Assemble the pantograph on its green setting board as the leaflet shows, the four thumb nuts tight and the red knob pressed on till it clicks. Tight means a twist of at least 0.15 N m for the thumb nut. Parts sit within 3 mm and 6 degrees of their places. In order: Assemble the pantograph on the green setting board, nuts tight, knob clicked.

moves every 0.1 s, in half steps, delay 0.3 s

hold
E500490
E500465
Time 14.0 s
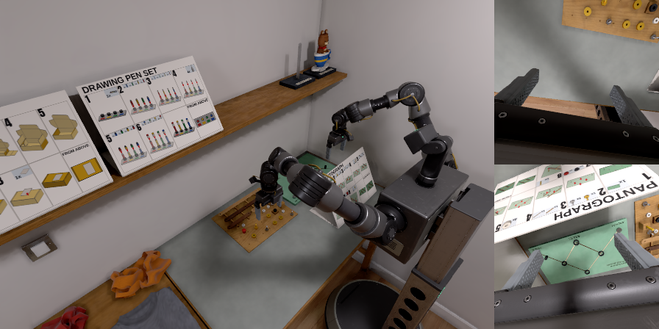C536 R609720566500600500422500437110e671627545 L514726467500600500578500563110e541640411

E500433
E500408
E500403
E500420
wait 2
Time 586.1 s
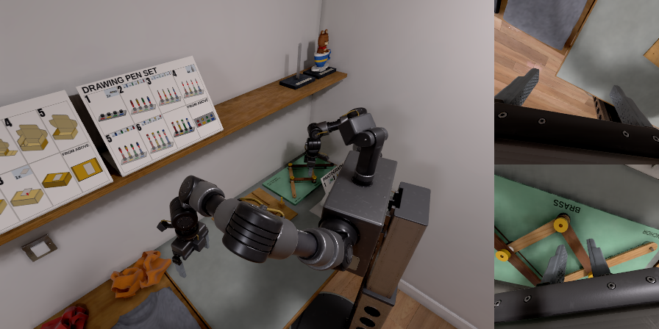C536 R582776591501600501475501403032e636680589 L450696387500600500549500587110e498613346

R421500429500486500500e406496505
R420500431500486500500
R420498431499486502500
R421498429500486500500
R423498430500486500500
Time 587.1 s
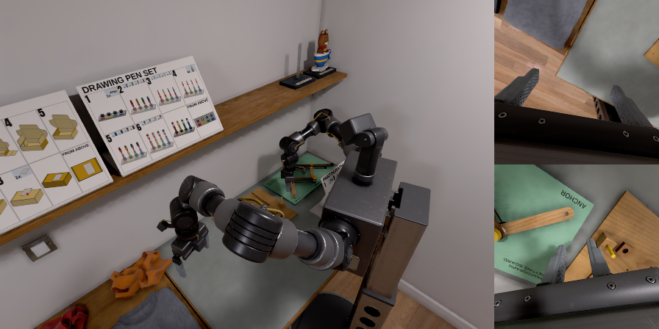C536 R544775558501600500499500400032e589680586 L450695387500600500549500587110e498612346

R424500433500486500500
R425502431500488500500
R427504430500488500500
R429506431499488502500
R431508432499486502500e427506441
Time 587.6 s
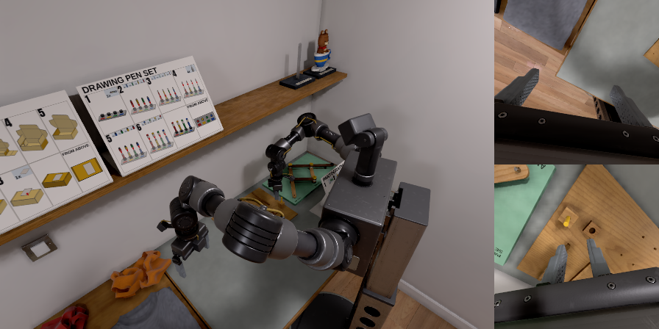C536 R525776541501600500510500400032e567681575 L450696387500600500549500587110e498613346

R431508432500486500500 Le500500500
R428506433500488500500
R426504429500488500500
R428510429499488502500
R433508433499488502500
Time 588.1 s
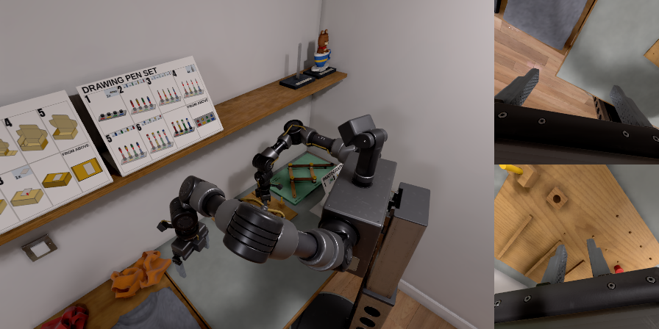C536 R508777525501600500521500402032e548682560 L450695387500600500549500587110e498613347

R438510440499490502500
R447510449
R453514456500496500500
R461514465
R468516471
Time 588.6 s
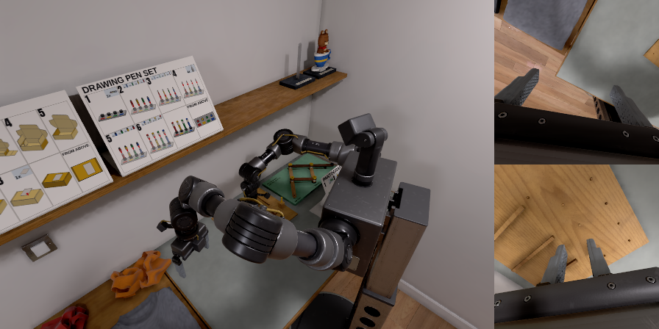C536 R492780509501600500529499404032e536685542 L450696387500600500549500587110e498613346

R476518477
R482522482
R490524488
R496522496
R498516499
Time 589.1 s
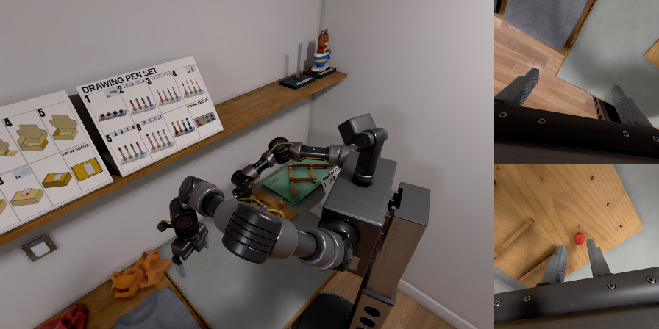C536 R484784502501600500530499405032e531689530 L450696387500600500549500587110e498613346

R500510500
hold
hold
hold
R499500502
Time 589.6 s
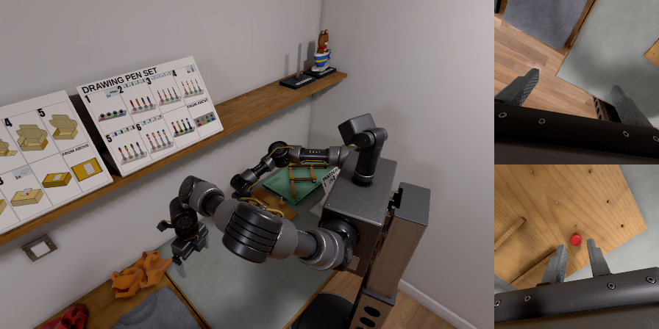C536 R484788501501600500530499405032e530692529 L450696387500600500549500587110e498613346

R499502502
R500504500502500501500
R500506500
R500508500
R501510503
R502512501
